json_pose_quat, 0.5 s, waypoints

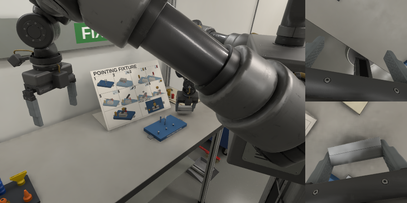R 356 -391 39, 13 -31 -94, -92 -40 1, 80. L 585 247 301, 0 0 -100, 0 -100 0, 110. Base. Camera 181 582 575, 32 -83 -46, -93 -38 4
{"right": {"position": [0.356, -0.391, 0.039], "rotation": [0.095, 0.825, -0.539, 0.140], "gripper": 0.080}, "left": {"position": [0.585, 0.247, 0.301], "rotation": [0.000, 1.000, 0.000, -0.001], "gripper": 0.110}, "base": [0.000, 0.000, 0.000]}

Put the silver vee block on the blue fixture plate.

{"right": {"position": [0.337, -0.389, 0.050], "rotation": [-0.037, 0.791, -0.609, -0.048], "gripper": 0.070}, "left": {"position": [0.583, 0.247, 0.302], "rotation": [0.000, 1.000, 0.000, 0.000]}}
